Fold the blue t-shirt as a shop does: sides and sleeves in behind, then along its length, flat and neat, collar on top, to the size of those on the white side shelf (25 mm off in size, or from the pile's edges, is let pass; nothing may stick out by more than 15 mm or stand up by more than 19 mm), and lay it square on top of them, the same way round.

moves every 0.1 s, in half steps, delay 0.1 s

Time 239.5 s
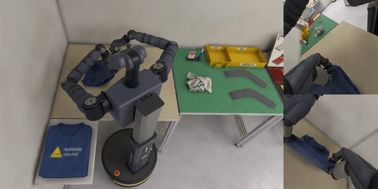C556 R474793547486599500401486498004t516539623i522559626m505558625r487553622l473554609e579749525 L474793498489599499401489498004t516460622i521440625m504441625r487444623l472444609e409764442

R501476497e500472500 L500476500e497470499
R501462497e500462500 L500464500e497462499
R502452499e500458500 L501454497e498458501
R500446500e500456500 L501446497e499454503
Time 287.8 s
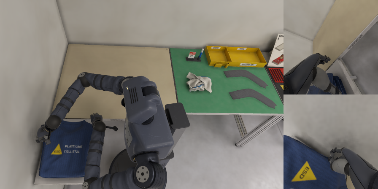C556 R386804366513599501401513498000t532578594i529610622m505540564r490537558l478538554e436749441 L452814397469595500503500400096t515512623i521394624m504394626r487393622l472395602e463771293

R498506508 L500504500e507508500
R498508508501500497500 L500504500e506508498
R498508508 L499504498e507508500
R497508507 Le507508500
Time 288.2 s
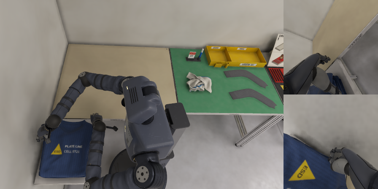C556 R386805368514599501401514498000t532578594i529610622m505540564r490537558l478538554e437749442 L452815397469595499503500400096t515512623i521394624m504394626r487393622l472395602e465773293

R499508506 L500504500
R499510506 L500504500
R499510506 L500502500
R501510504 L499504498
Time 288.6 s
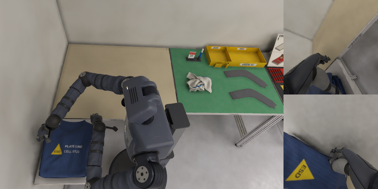C556 R385807369514599501401514498000t532578594i529610622m505540564r490537558l478538554e438750443 L452816397469595499503500400096t515512623i521394624m504394626r487393622l472395602e466774293

R499510503499500498500
R499510503 L500504500
R499510503
R499512503 L498502501
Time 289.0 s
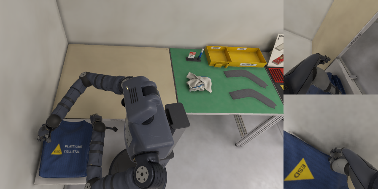C556 R385810370515599500401515498000t532578594i529610622m505540564r490537558l478538554e438750443 L451817396469595499503500400096t515512623i521394624m504394626r487393622l472395602e466774293

R499512503 L498502501
R501510502 L500502500
R501510502 L499504498
R501510502502500499500
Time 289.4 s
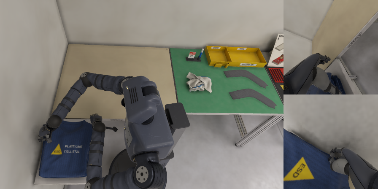C556 R385812371515599500401515498000t532578594i529610622m505540564r490537558l478538554e439751443 L451817397469595499503500400096t515512623i521394624m504394626r487393622l472395602e466774293

R500510500 L500502500
R500510500 L500502500
R499512503 L500502500
R501512502 L500502500
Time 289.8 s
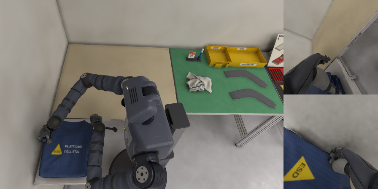C556 R385815371515599501401515498000t532578594i529610622m505540564r490537558l478538554e439752443 L451818397469595499503500400096t515512623i521394624m504394626r487393622l472395602e466775293

R500510500 L500504500
R500508500
hold
R500502500
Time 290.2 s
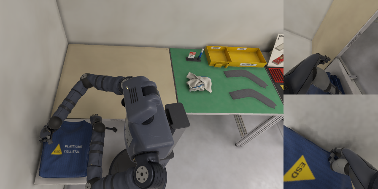C556 R385817371516599501401516498000t532578594i529610622m505540564r490537558l478538554e439753443 L451818397469595499503500400096t515512623i521394624m504394626r487393622l472395602e466775293

hold
hold
R500498500499500498500 L499500498
R501498504499500496500
R501496509499500496500 L497500499
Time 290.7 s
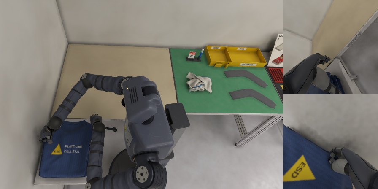C556 R385817371516599501401516498000t532578594i529610622m505540564r490537558l478538554e440753443 L451818397469595499503500400096t515512623i521394624m504394626r487393622l472395602e466775293

R502496511499500496500 L497500499
R502496511499500496500 L497498499
R504496509501500494500 L497498499
R504496509501500494500 L496500501
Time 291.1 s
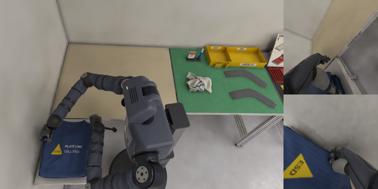C556 R386816373520598500402520498000t532578594i529610622m505540564r490537558l478538554e440753444 L450818396469595499503500400096t515512623i521394624m504394626r487393622l472395602e466774293

R502496511498500494500 L496500501
R502496511498500494500 L497500499
R504496509500500493500 L496500498
R503494508502500492500 L494500499
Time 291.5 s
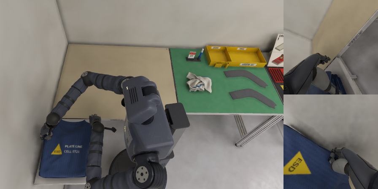C556 R386815375524597500403524497000t532578594i529610622m505540564r490537558l478538554e440752446 L449818396469595499503500400096t515512623i521394624m504394626r487393622l472395602e466774293

R503494508502500492500 L494498499
R503494508499500491500 L496498501
R503492508499500491500 L496498501
R503492508500500490500 L496498501
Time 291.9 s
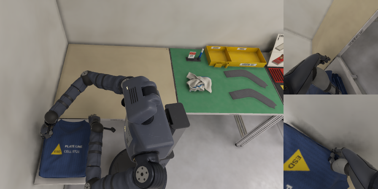C556 R387814377530595500405530498000t532578594i529610622m505540564r490537558l478538554e440751446 L448818396469595499503500400096t515512623i521394624m504394626r487393622l472395602e465774293

R502492506502500489500 L494498499
R502492503500500490500 L493498500
R504492502500500490500 L492498498
R505492504500500490500e493488497 L494498499
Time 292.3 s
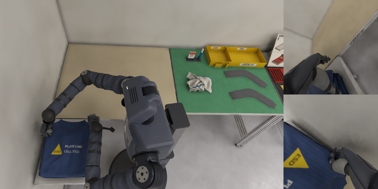C556 R388812379537593500407537498000t532578594i529610622m505540564r490537558l478538554e439749446 L447818396469595499503500400096t515512623i521394624m504394626r487393622l472395602e465773293

R506492501500498490500 L494500499
R504494502500500490500 L493498500
R504496502500500493500 L494498499
R503496501500500493500 L494498499
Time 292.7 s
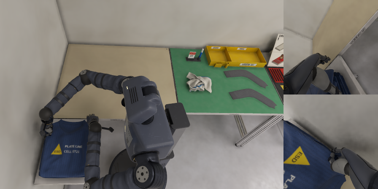C556 R389811379544590501410544497000t532578594i529610622m505540564r490537558l478538554e438748445 L445818396469595499503500400096t515512623i521394624m504394626r487393622l472395602e465773293

R503496501500500493500
L496500501
R500498500501500497500
hold
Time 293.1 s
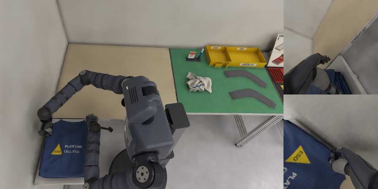C556 R390810379548588501412548497000t532578594i529610622m505540564r490537558l478538554e437747444 L444817396469595499503500400096t515512623i521394624m504394626r487393622l472395602e464772293

R500500500
Lt500501500
hold
hold
hold
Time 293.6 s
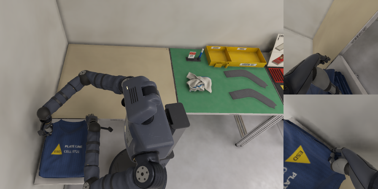C556 R390810379549587501413549497000t532578594i529610622m505540564r490537558l478538554e437747444 L444817396469595499503500400096t515513623i521394624m504394626r487393622l472395602e464772293

R500502500499500503500 L504500499
R499504498500500507500 Lt499499500
R497506499501500509500 L507500500
R497506499500500507500 L507500500500502500500t500499500
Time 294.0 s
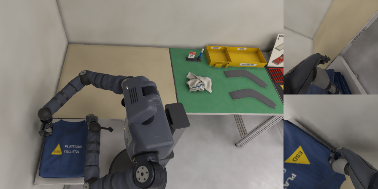C556 R390811379546589501411546497000t532578594i529610622m505540564r490537558l478538554e438748444 L445817396469595499503500400096t515513623i521394624m504394626r487393622l472395602e464772293

R497506499501500509500 L507502500
R496506501500500510500 L507500500
R497504502500500510500 L510500500
R496502501501500512500 L513500501
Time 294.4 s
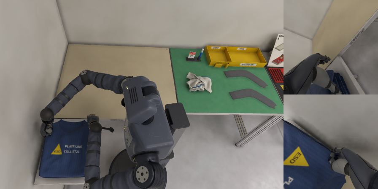C556 R388812379540592501408540497000t532578594i529610622m505540564r490537558l478538554e439748445 L447818396469595499502500400096t515512623i521394624m504394626r487393622l472395602e465773293

R496500501500500514500 L513498501
R496498501500500517500 L512498499
R497498502500500517500 L512498499
R498496504500500514500 L513496501
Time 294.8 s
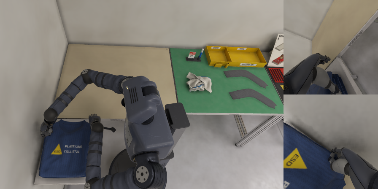C556 R387812380529596501404529497000t532578594i529610622m505540564r490537558l478538554e440749448 L449817396469595499502500400096t515512623i521394624m504394626r487393622l472395602e465774293

R499490506500500510500 L512492504
R500482507499500506500 L509490506
R501474512499500503500 L508486509
R502470513499500503500 L507482510
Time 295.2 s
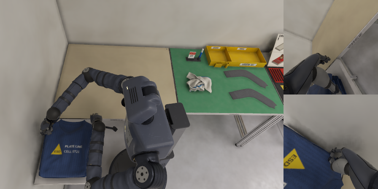C556 R386809381522597501403522497000t532578594i529610622m505540564r490537558l478538554e442748450 L451816397469595499502500400096t515512623i521394624m504394626r487393622l472395602e466774294

R503470515 L505482511
R503472518501500502500 L505482514
R502476520 L505484514499500498500
R501482523 L505486514501500497500
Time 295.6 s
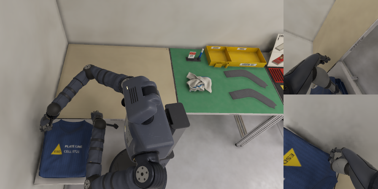C556 R387803385521598501402521497000t532578594i529610622m505540564r490537558l478538554e443745454 L453812400469595499502500400096t515512623i521394624m504394626r487393622l472395602e465773296

R503486525499500498500 L503486515501500497500
R502488528 L503488515501500497500
R503490529501500497500e509480520 L503488515501500497500
R504490531501500497500e512482521 L503490515499500496500
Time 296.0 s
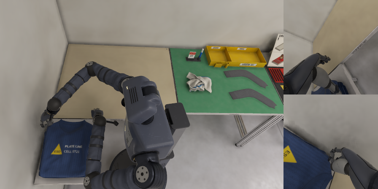C556 R387800391522598501402522497000t532578594i529610622m505540564r490537558l478538554e446743458 L454809403471596500502500400096t515512623i521394624m504394626r487393622l472395602e464772300

R504492531 L500490514
R504494531501500497500 L500490514
R503496529 L502492513501500497500
R501498523 L501494512
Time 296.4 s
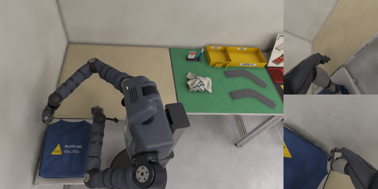C556 R388798398523597501403523497000t532578594i529610622m505540564r490537558l478538554e449740463 L454807407473596499502500400096t515512623i521394624m504394626r487393622l472395602e463771304

R502498513
hold
R500500500
hold
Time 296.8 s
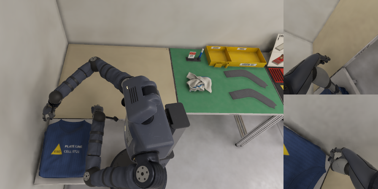C556 R388798400523597501403523497000t532578594i529610622m505540564r490537558l478538554e450739465 L454806408474597499502500400096t515512623i521394624m504394626r487393622l472395602e463770305

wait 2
R501500497
R497502492 L500502500
R498502489 L498504501
R496502488499500503500 L497504499
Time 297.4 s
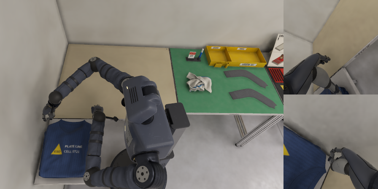C556 R388798400524597501403524497000t532578594i529610622m505540564r490537558l478538554e450740464 L454806408474597499502500400096t515512623i521394624m504394626r487393622l472395602e463771305

R498502489 L500504500
R498504489 L500504500
R498504489 L498504501501500502500
R498504489499500503500 L497504499
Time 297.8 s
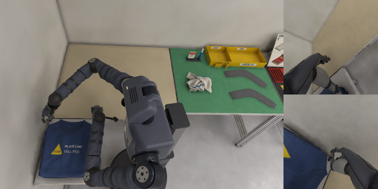C556 R387799397522597501403522497000t532578594i529610622m505540564r490537558l478538554e449741463 L454807408474597499502500400096t515512623i521394624m504394626r487393622l472395602e464771305

R498504489 L499506498
R498504489 L500504500
R498504489501500502500 L500504500498500501500
R497504492499500503500 L498504501
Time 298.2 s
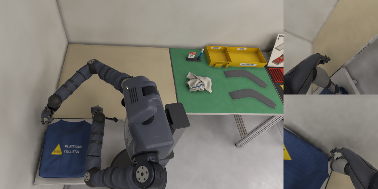C556 R387800395521598500402521497000t532578594i529610622m505540564r490537558l478538554e448742462 L453809408474596500502500400096t515512623i521394624m504394626r487393622l472395602e464771305

R497506492499500503500 L498504501
R499506491 L500504500
R498506489499500503500 L500504500501500502500
R498504489 L497504499
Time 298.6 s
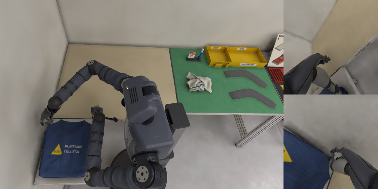C556 R386801393520598500402520497000t532578594i529610622m505540564r490537558l478538554e447743460 L453810408473596499502500400096t515512623i521394624m504394626r487393622l472395602e464771305

R498504489 L498506501
R497506492501500502500 L500506500
R498508494501500504500 L500506500
R500508493 L498506501
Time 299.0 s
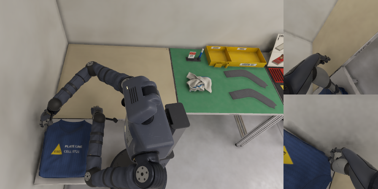C556 R385803391518598500402518497000t532578594i529610622m505540564r490537558l478538554e446744459 L452811408472596500502500400096t515512623i521394624m504394626r487393622l472395602e464772305

R499508491499500503500 L498506501
R497508492 L500504500501500502500
R500508493499500503500 L499504498
R500508493 L497506499
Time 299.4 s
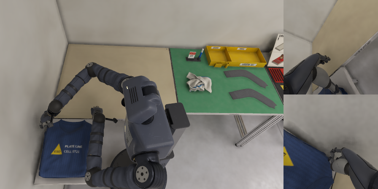C556 R385804389516599500401516497000t532578594i529610622m505540564r490537558l478538554e446745458 L452812408472596500502500400096t515512623i521394624m504394626r487393622l472395602e465772305

R499510496 L498506501498498501500
R498510497 L498506501
R499510496499500503500 L498506501
R501510494 L498506501501500502500
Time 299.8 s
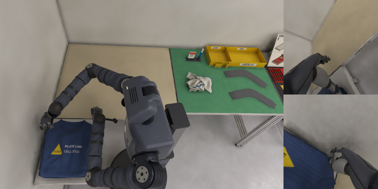C556 R385807388515599500401515497000t532578594i529610622m505540564r490537558l478538554e446746457 L452813408471596499503500400096t515512623i521394624m504394626r487393622l472395602e465773306

R501510494 L500506500
R501510497 L499506498
R499510498 L497506499
R499510498 L498504501
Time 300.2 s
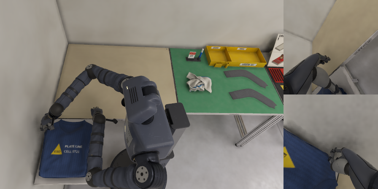C556 R385809387514599500401514497000t532578594i529610622m505540564r490537558l478538554e446747456 L451815409471596499503500400096t515512623i521394624m504394626r487393622l472395602e466773305

R499512498 L498504501
R501512497 L500504500
R501510497501500502500 L500506500499500503500
R501510497
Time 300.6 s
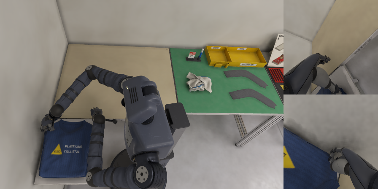C556 R384812387514599500401514497000t532578594i529610622m505540564r490537558l478538554e446749456 L451816409471596499503500400096t515512623i521394624m504394626r487393622l472395602e466774305

R501510497 L498504501
R499510498e497498499 L498504501
R500512500 L500506500
R500510500 L500504500
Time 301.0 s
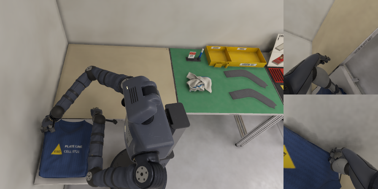C556 R384814387513599500401513497000t532578594i529610622m505540564r490537558l478538554e445749455 L450817409470595499503500400096t515512623i521394624m504394626r487393622l472395602e466774306

R502510499 L497504499
R502510499 L498504501
R500512500 L500504500e510508500
R499510498498500501500 L500504500e512512499
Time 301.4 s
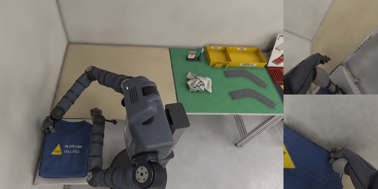C556 R384816387513599500401513497000t532578594i529610622m505540564r490537558l478538554e445750455 L450818409470595499503500400096t515512623i521394624m504394626r487393622l472395602e466774306

R502506499
hold
L500500500501500502500
hold
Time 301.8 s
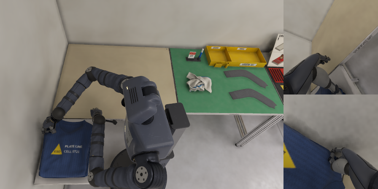C556 R384818386513599500401513497000t532578594i529610622m505540564r490537558l478538554e446751455 L450819409470595499503500400096t515512623i521394624m504394626r487393622l472395602e468776306

hold
hold
R500498500502500499500 L500498500
R502496499502500496500 L497498499
R503496498500500493500
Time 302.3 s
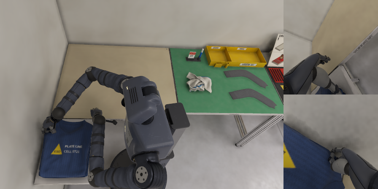C556 R384818386513599500401513497000t532578594i529610622m505540564r490537558l478538554e446751454 L450819409469595499503500400096t515512623i521394624m504394626r487393622l472395602e468776306

R503496498500500493500 L497500499
R503494498500500493500 L497500499
R504494499502500492500 L496498498
R504494499500500490500 L494498499
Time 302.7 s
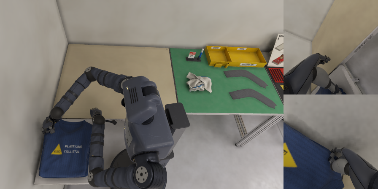C556 R385817386518598500402518497000t532578594i529610622m505540564r490537558l478538554e445750454 L449819409469595499503500400096t515512623i521394624m504394626r487393622l472395602e468776306

R503492498500500490500 L494498499
R503490498502500489500 L494498499
R503492498501500487500 L494500499
R503492498501500487500 L494500499
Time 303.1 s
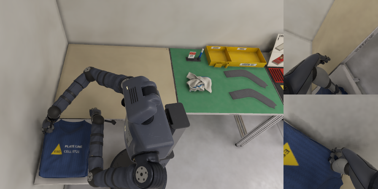C556 R387815386527596501404527498000t532578594i529610622m505540564r490537558l478538554e443749452 L448818409469595499503500400096t515512623i521394624m504394626r487393622l472395602e467775306

R504490499501500487500 L494498499
R504490499499500488500 L494498499
R504492499499500488500 L494498499
R506492498501500487500 L494498499
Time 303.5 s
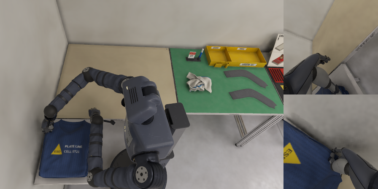C556 R388813386535594501406535498000t532578594i529610622m505540564r490537558l478538554e442748451 L447818409469595499503500400096t515512623i521394624m504394626r487393622l472395602e467775306

R506492498501500487500 L494498499
R505492497501500487500 L494498499
R503492498500500486500 L494498499
R504492499500500486500 L494498499
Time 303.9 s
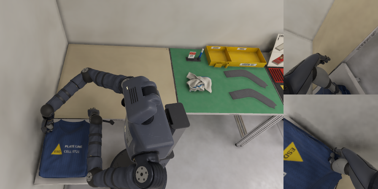C556 R389811385544590502410544498000t532578594i529610621m505540564r490537558l478538554e440747449 L445818408469595499503500400096t515512623i521394624m504394626r487393622l472395602e466774305

R504494499501500487500
R506494498500500490500 L497498499
R504494499500500490500 L496498498
R504496499502500492500 L494500499
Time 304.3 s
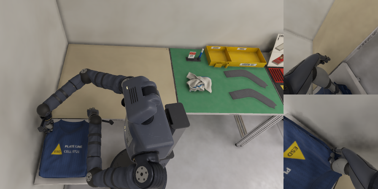C556 R390809385552585502415552498000t532578594i529610621m505540564r490537558l478538554e438747446 L444817408469595499503500400096t515512623i521394624m504394626r487393622l472395602e466774305

R503496498500500493500
hold
L500498500
hold
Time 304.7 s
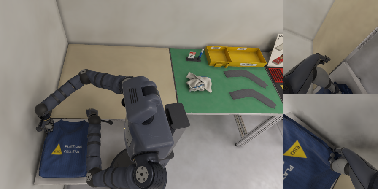C556 R391809385557582502418557498000t532578594i529610621m505540564r490537558l478538554e438747445 L444817408469595499503500400096t515512623i521394624m504394626r487393622l472395602e466774305

hold
hold
R498504501499500503500 L503500501
R497506499500500507500 L504500499497502499500
R497506499501500509500 L507500500
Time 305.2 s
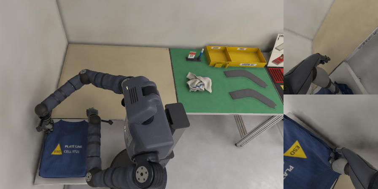C556 R391809385556583501417556498000t532578594i529610621m505540564r490537558l478538554e438747445 L444817408469595499503500400096t515512623i521394624m504394626r487393622l472395602e466774305

R496506501500500510500 L506500501500500500500
R496506501499500513500 L507500500
R496506501499500513500i500501499e506496513 L508500502
R495506503499500513500 L510500500
